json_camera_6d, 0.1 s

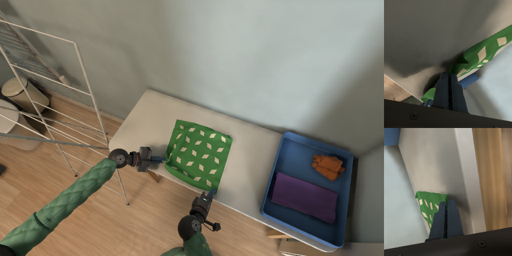R 93 288 900, 49 -39 78, -16 84 52, 2. L -144 159 985, 87 11 48, 26 -93 -25, 2. Base. Camera 953, -8 -48 -87
{"right": {"position": [0.093, 0.288, 0.900], "rotation": [0.858, 0.375, -0.350, -0.157, 0.842, 0.516], "gripper": 0.002}, "left": {"position": [-0.144, 0.159, 0.985], "rotation": [-0.422, -0.346, 0.838, 0.262, -0.931, -0.253], "gripper": 0.002}, "base": [0.000, 0.000, 0.000]}

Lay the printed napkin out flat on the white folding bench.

{"right": {"position": [0.093, 0.287, 0.900], "rotation": [0.858, 0.375, -0.350, -0.157, 0.842, 0.516], "gripper": 0.016}, "left": {"position": [-0.144, 0.157, 0.986], "rotation": [-0.426, -0.349, 0.835, 0.267, -0.930, -0.253], "gripper": 0.009}, "base": [0.000, 0.000, 0.000]}
